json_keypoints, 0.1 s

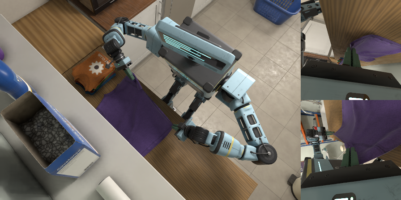R 335 -231 1076, 10 80 -59, 21 -60 -77, 3. L 364 137 1001, 3 -63 -77, 100 6 0, 3. Base. Camera 701 238 2134, -29 -26 -92, -69 73 2
{"right": {"points": [322.8, -327.5, 1146.5, 332.4, -224.5, 1084.5, 337.2, -238.3, 1066.7]}, "left": {"points": [359.7, 212.7, 1093.4, 375.0, 137.3, 1000.6, 352.5, 136.0, 1000.7]}, "base": [0.0, 0.0, 0.000]}

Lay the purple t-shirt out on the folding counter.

{"right": {"points": [305.0, -321.0, 1133.7, 308.4, -218.1, 1070.8, 314.2, -233.1, 1051.5]}, "left": {"points": [330.9, 213.2, 1074.7, 342.6, 141.6, 978.6, 322.6, 141.1, 978.6]}, "base": [-0.1, -0.1, 0.000]}
